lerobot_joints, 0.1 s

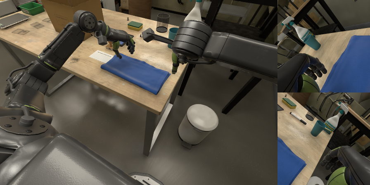R joints 98 4 -88 95 -129 86 -94, 502 114 1020, 17 6 -98, 98 12 17, 43, tips 15 18 124, 21 76 125, 4 75 125, -13 76 121, -27 78 109. L joints 37 60 -16 96 78 -70 -19, 535 367 963, 19 -5 -98, -82 54 -18, 43, tips 15 -18 124, 21 -76 125, 4 -76 125, -13 -76 122, -27 -78 109. Torso joints 379. Camera 89 41 1343, 55 31 -78, 50 -87 0
{"right_j1.pos": 97.8, "right_j2.pos": 3.8, "right_j3.pos": -87.6, "right_j4.pos": 95.0, "right_j5.pos": -128.8, "right_j6.pos": 85.9, "right_j7.pos": -93.9, "right_grip.pos": 44, "right_thumb_x.pos": 15.3, "right_thumb_y.pos": 17.9, "right_thumb_z.pos": 124.4, "right_index_x.pos": 21.3, "right_index_y.pos": 75.7, "right_index_z.pos": 124.9, "right_middle_x.pos": 3.9, "right_middle_y.pos": 75.5, "right_middle_z.pos": 125.1, "right_ring_x.pos": -12.7, "right_ring_y.pos": 75.8, "right_ring_z.pos": 121.2, "right_little_x.pos": -27.2, "right_little_y.pos": 78.2, "right_little_z.pos": 108.9, "left_j1.pos": 37.4, "left_j2.pos": 59.6, "left_j3.pos": -15.7, "left_j4.pos": 95.5, "left_j5.pos": 78.2, "left_j6.pos": -69.6, "left_j7.pos": -19.4, "left_grip.pos": 45, "left_thumb_x.pos": 15.2, "left_thumb_y.pos": -17.7, "left_thumb_z.pos": 124.4, "left_index_x.pos": 21.1, "left_index_y.pos": -75.6, "left_index_z.pos": 125.1, "left_middle_x.pos": 3.8, "left_middle_y.pos": -75.8, "left_middle_z.pos": 125.4, "left_ring_x.pos": -12.8, "left_ring_y.pos": -75.5, "left_ring_z.pos": 121.9, "left_little_x.pos": -27.3, "left_little_y.pos": -77.8, "left_little_z.pos": 109.5, "t1.pos": 379.3}

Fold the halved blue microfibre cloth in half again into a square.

{"right_j1.pos": 99.1, "right_j2.pos": 6.8, "right_j3.pos": -86.1, "right_j4.pos": 99.0, "right_j5.pos": -125.6, "right_j6.pos": 88.3, "right_j7.pos": -94.1, "right_grip.pos": 44, "right_thumb_x.pos": 15.5, "right_thumb_y.pos": 18.0, "right_thumb_z.pos": 124.4, "right_index_x.pos": 21.3, "right_index_y.pos": 75.5, "right_index_z.pos": 124.8, "right_middle_x.pos": 3.9, "right_middle_y.pos": 76.1, "right_middle_z.pos": 124.8, "right_ring_x.pos": -12.7, "right_ring_y.pos": 75.9, "right_ring_z.pos": 121.2, "right_little_x.pos": -27.1, "right_little_y.pos": 78.4, "right_little_z.pos": 108.9, "left_j1.pos": 41.7, "left_j2.pos": 56.6, "left_j3.pos": -18.7, "left_j4.pos": 94.2, "left_j5.pos": 80.9, "left_j6.pos": -74.4, "left_j7.pos": -25.5, "left_grip.pos": 45, "left_thumb_x.pos": 15.2, "left_thumb_y.pos": -17.3, "left_thumb_z.pos": 124.5, "left_index_x.pos": 21.2, "left_index_y.pos": -76.0, "left_index_z.pos": 125.2, "left_middle_x.pos": 3.8, "left_middle_y.pos": -75.7, "left_middle_z.pos": 125.7, "left_ring_x.pos": -12.7, "left_ring_y.pos": -75.6, "left_ring_z.pos": 121.8, "left_little_x.pos": -27.2, "left_little_y.pos": -78.0, "left_little_z.pos": 109.5, "t1.pos": 379.3}
